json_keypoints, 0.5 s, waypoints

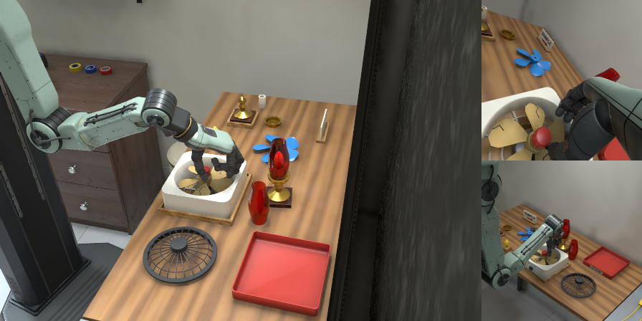R 533 170 94, 0 0 -100, 72 70 0, 46, tips 16 23 149, 31 88 150, 8 88 150, -13 48 80. Base. Camera 1110 -681 897, -41 69 -60, 88 48 -4
{"arm": {"points": [533.8, 170.0, 213.7, 509.5, 147.0, 93.7, 557.0, 193.4, 93.6], "thumb": [16.3, 22.9, 148.7], "index": [31.2, 88.5, 149.7], "middle": [8.2, 88.4, 149.8], "ring": [-13.5, 48.5, 79.8]}, "base": [0.0, 0.0, 0.000]}

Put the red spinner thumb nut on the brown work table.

{"arm": {"points": [496.3, 168.3, 214.6, 473.4, 146.0, 94.5, 519.8, 191.3, 94.8], "thumb": [19.5, 24.3, 148.2], "index": [31.4, 88.0, 149.6], "ring": [-13.5, 48.3, 79.2]}, "base": [0.2, 0.0, 0.000]}
